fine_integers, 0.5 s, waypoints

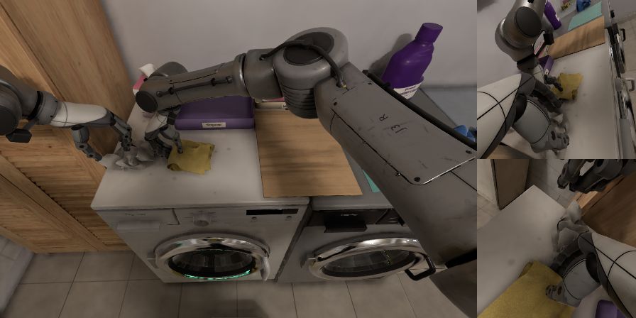R 618 204 29, 0 -31 -95, 0 95 -31, 25, tips 15 30 134, 25 71 135, 7 71 135, -11 71 132. L 522 315 138, 0 0 -100, -62 79 0, 49, tips 13 -19 134, 25 -83 136, 7 -83 135, -11 -84 131. Base. Head 0 49. Camera 134 4 553, 66 0 -75, 0 -100 0
61832,20409,2900,-9,-31007,4930,2469,1526,3040,13391,2469,7131,13493,681,7125,13510,-1129,7147,13155,52159,31536,13760,-10294,29668,-22,4854,1329,-1853,13432,2497,-8310,13557,693,-8344,13534,-1147,-8429,13141,0,0,0,2,8514

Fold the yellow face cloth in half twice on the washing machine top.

61812,21657,5428,0,-31197,3353,3609,1385,2387,13393,2471,7726,13494,684,7636,13512,-1131,7821,13158,52175,31510,13767,-10293,29667,-20,4887,1345,-1854,13434,2494,-8276,13557,691,-8288,13530,-1144,-8396,13144,5,-8,-2,5,8518
